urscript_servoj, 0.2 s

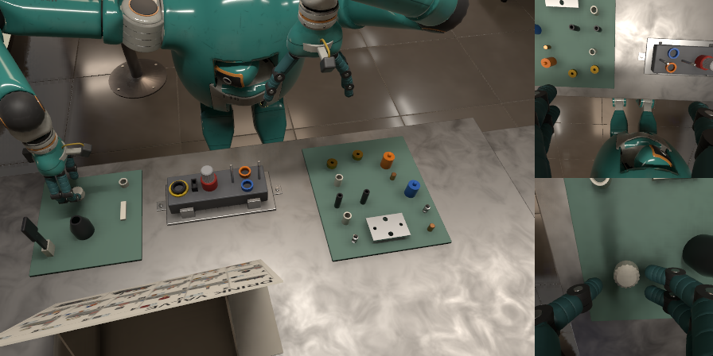R joints 109 113 -83 117 104 -83 28, 402 -428 48, 0 0 -100, 100 1 0, 41, tips 0 -30 145, 12 29 146, -12 29 146. L joints 138 55 -61 92 -61 115 -12, 431 86 289, 0 0 -100, 0 -100 0, 126, tips 0 75 145, 12 -74 147, -12 -74 147. Torso joints 382. Base. Camera 979 -81 821, -56 9 -82, 16 99 1
servoj([1.9056, 1.9656, -1.4539, 2.0434, 1.8224, -1.4454, 0.4875]) # right
rq_move(171) # right
set_thumb([0.000, -0.030, 0.145]) # right
set_index([0.012, 0.029, 0.146]) # right
set_middle([-0.012, 0.029, 0.146]) # right
servoj([2.4084, 0.9588, -1.0638, 1.6069, -1.0609, 2.0042, -0.2057]) # left
rq_move(0) # left
set_thumb([0.000, 0.075, 0.145]) # left
set_index([0.012, -0.074, 0.147]) # left
set_middle([-0.012, -0.074, 0.147]) # left
set_torso([0.382])
set_base([0.000, 0.000, 0.0000])

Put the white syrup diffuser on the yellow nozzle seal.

servoj([1.8963, 1.9613, -1.4596, 2.0462, 1.8155, -1.4305, 0.4910]) # right
set_middle([-0.012, 0.028, 0.146]) # right
